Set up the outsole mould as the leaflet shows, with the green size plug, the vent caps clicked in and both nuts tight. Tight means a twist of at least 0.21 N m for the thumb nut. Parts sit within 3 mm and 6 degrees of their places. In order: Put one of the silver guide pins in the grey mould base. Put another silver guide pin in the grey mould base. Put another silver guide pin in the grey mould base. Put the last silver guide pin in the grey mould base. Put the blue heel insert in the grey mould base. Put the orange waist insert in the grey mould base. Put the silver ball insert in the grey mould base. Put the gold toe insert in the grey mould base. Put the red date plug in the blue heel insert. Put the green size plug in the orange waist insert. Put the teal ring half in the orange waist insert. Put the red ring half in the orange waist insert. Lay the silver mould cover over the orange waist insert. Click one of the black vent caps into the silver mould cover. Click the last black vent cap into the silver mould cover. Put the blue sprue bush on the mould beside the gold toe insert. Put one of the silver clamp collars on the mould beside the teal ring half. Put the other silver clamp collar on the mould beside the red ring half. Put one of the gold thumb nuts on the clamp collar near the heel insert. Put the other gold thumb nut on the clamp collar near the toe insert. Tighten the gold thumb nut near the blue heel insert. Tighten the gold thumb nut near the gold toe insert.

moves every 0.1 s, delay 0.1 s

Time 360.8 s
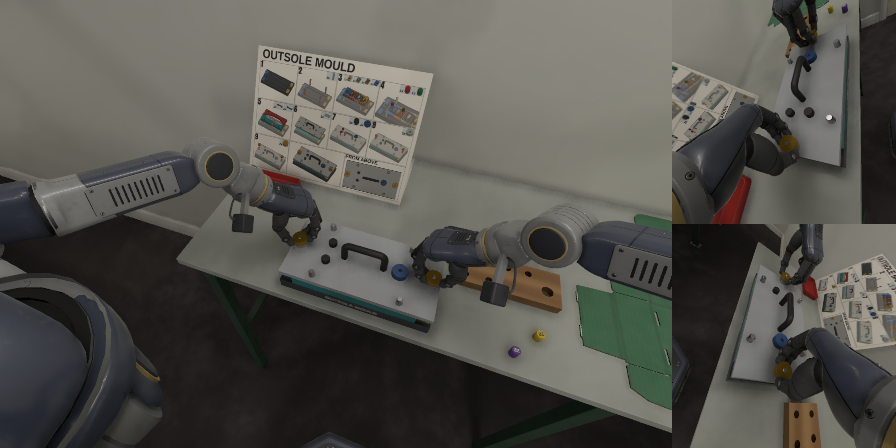C550 R550632328500600499424501564019t510529623i524561624m506567625r490542556l478542551e624548266 L486632352500600501404500473019t523470624i523433625m505439624r490458556l478458551e400569300

R504499502500520499500t511525491r500501500e484473510 L502499495499521500500t489472489i498519494e510514508
R504500502500520499500t512527490m499484494e497499503 L502499494499521500500e511507511
R504500501500526499500t512528489i498493497m499483493e511530498 L501499494499527501500t487473489e515504517
R505500502501535499500t513529488m498482492e512546500 L500499497500535501500t487473489i499516495m500513494e522503524
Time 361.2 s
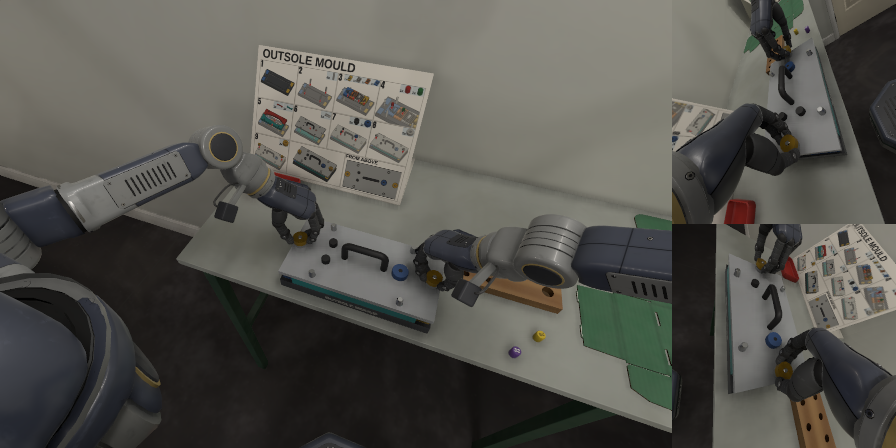C550 R550632328499600498444501583019t510530623i523560624m507568625r490543556l478542551e619538269 L487632351501600500400501502019t523470624i523435625m506438625r490457556l478458551e404576303

R507500504501542498500t507527489i499491497m498477490e501542509 L500500498500541501500t486475490i499514495m500513494
R510500504500549497500t497521490i499491497m498479492e486531523 L500500499500548501500t485476490i499513496m500513494e535493534
R510501502500552498500t495514494m499481493e476523531 L500500498500551501500t486477490i498511496e540485536
R508502497500536498500t494505499m499487495 L501501496499535501500t505479493i497512497m500512496
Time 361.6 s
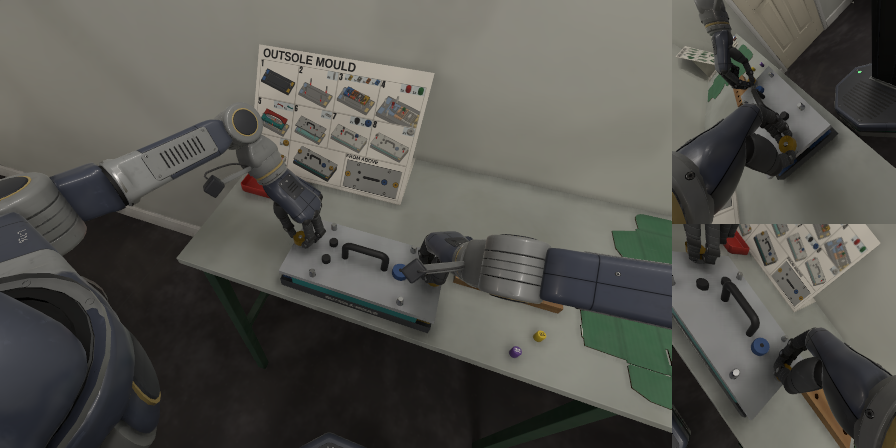C550 R549631329498600499499501600000t525553615i523558623m507562624r490543556l478542551e620554273 L487631352501600501418500557014t512466623i525436624m505438625r490457556l478458551e415575314

R508502493500515498500t494474512i501500501m499501502r500498507l501498506 L497501493499515502500t512487497
R506503491499504498500t495473512 Lt511495500m501505498
Rt496475510 Lt506497500i497513497
Rt497479507r500499505l501499504 Lt500518507i500497502m501491503r500503510l501503508
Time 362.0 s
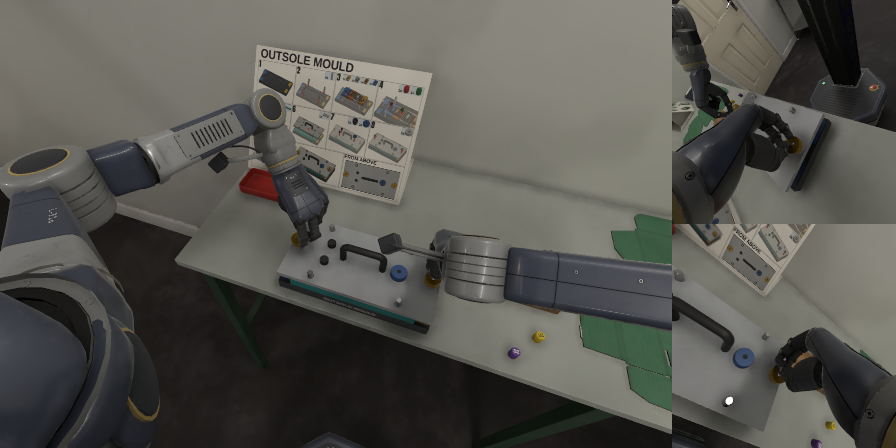C550 R550630330498600502531499595000t517551618i524563626m506561625r490541561l478540555e614557278 L488630351502600500440501580000t515450617i523441624m505447622r490457556l477458551e421572320

Rt496478507 Lm501489504
Rt496474507 Li500494502l501502506
Rt496471507 Lt499519506i500498500r500500503l501500502
Rt496468507 Lt500523507l501500501
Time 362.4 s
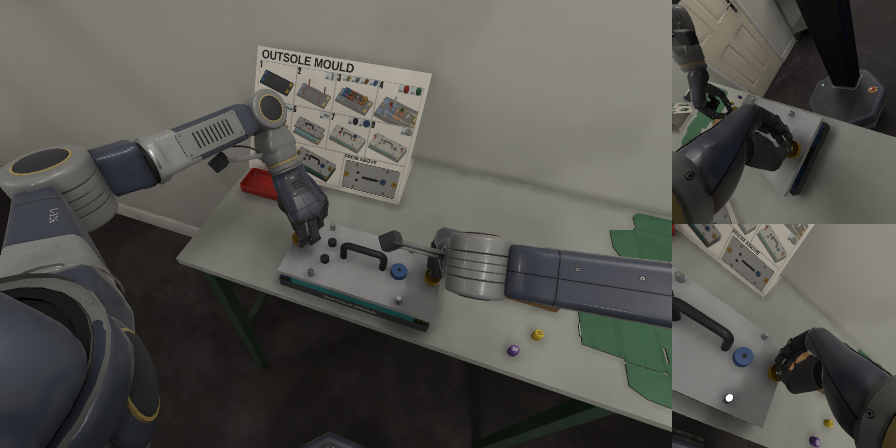C550 R550629331498600502531499595000t517548619i524562626m506562625r490540566l479539559e614557279 L488630351501600500441501581000t515452619i523438626m506439625r490460565l478461559e421572322

Rt496465507 Lt500526508
Rt496462507 L496509502t500530508
R499510494t496460507 Lt500532508
Rt496458506 Lt500535507
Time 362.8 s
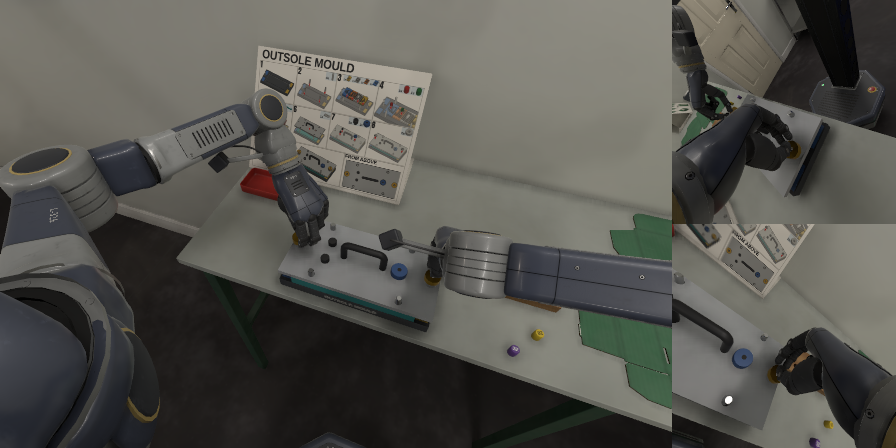C550 R550629331498600502531498595001t517546620i524561626m506562625r490540567l479539559e614557279 L488629351501600500441501581000t515453619i523438625m506438625r490460566l479461560e421572322

R498511493497500499500t496457505 Lt500537507
Rt495456505 Lt500538506
Rt496449503i500507500m500507500 Lt500548504i500492500m500493500
Rt496443500i500514500m500513500 Lt500557501i500487500m500487500
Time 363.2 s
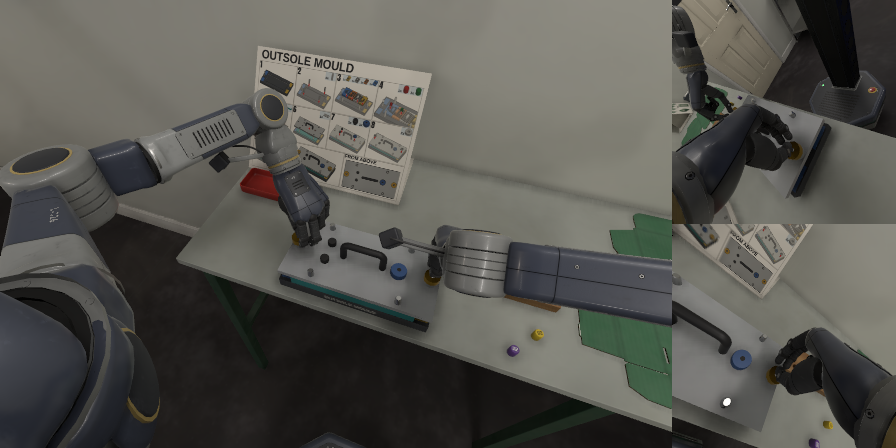C550 R550629332498600503532498595003t517544621i524561626m506562625r490540567l479539559e614557279 L488629351501600499441501581003t517455620i523438625m506438625r490460566l479461560e421572322

Rt497444500 Lt501556501
hold
Rt492446500 Lt497552500i500498500
Rt495446501 Lt500552500
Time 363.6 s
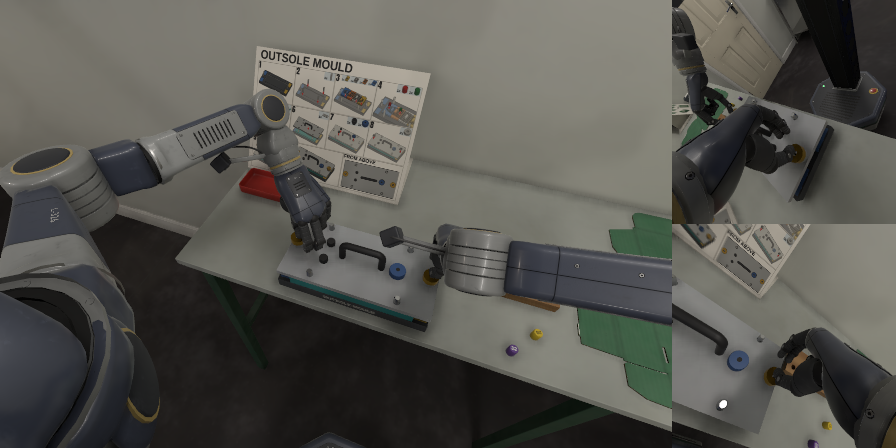C550 R551629332498600503532498595020t520540621i524575626m506574625r490540567l479539559e613557279 L489629350502600499441502581022t519462621i523426625m506425625r490460566l479461560e420572322

Rt491446500 Lt496551500
R494512490t496446500 Lt501552500
Rt497447500 Lt497552500
Rt500458500 Lt500551500
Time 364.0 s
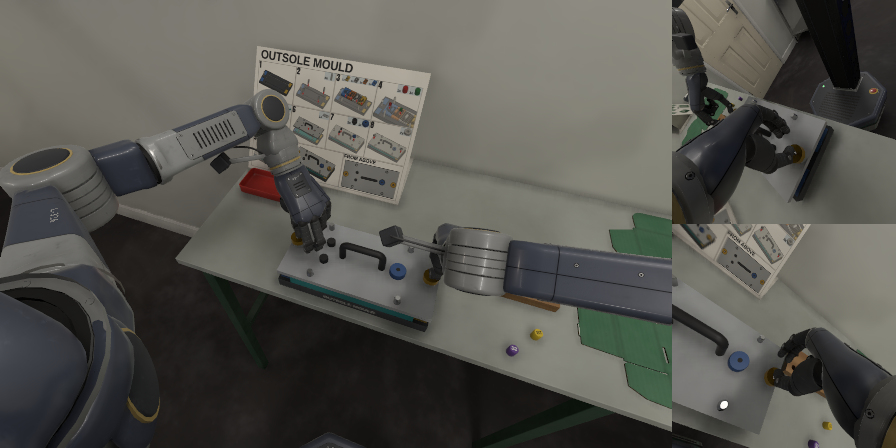C550 R550628332498600503532498595028t517532622i524575626m506575625r490540567l479539559e613557279 L489629350502600499441502581023t518463621i524425625m506425625r490460566l479461560e421572322

Rt500512501 Lt495549500
Rt499526502 Lt499547500
Rt499524501 Lt493546500
Lt498546500
